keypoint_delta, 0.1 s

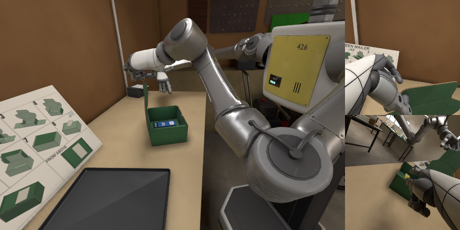R -51 322 948, 5 97 -24, 17 -24 -96, 0, tips 30 105 101, 29 155 105, 5 37 83, -10 34 77. L -116 125 594, -23 70 68, 97 15 17, 17, tips 16 -27 122, 17 -74 124, 7 -47 80, -11 -44 71. Camera 1263, -2 43 90, 100 4 0

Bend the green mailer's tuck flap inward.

R500500500499501504501499495t500500500i500500500m500500501r500500500 L499509509495499499505500500t500497499i500503499m500500500r500500500
